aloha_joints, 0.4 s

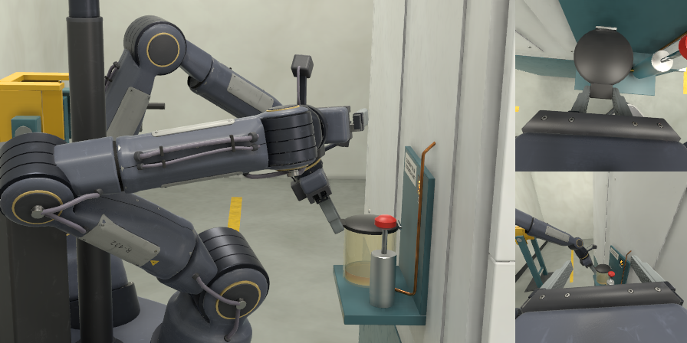R joints 19 -61 -17 129 50 67 94, 223 -246 1300, 87 49 -7, 49 -86 12, 110. L joints -52 41 -37 95 28 35 136, 523 -28 1019, 33 -34 -88, -71 -71 0, 40. Torso joints 530. Camera -739 -1077 1542, 68 69 -25, 71 -70 1
[-0.908, 0.711, -0.652, 1.660, 0.493, 0.607, 2.375, 0.36, 0.327, -1.057, -0.290, 2.247, 0.865, 1.170, 1.644, 1.00, 0.530]

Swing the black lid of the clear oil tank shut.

[-0.903, 0.718, -0.648, 1.658, 0.496, 0.604, 2.372, 0.32, 0.327, -1.056, -0.290, 2.247, 0.866, 1.170, 1.644, 1.00, 0.530]
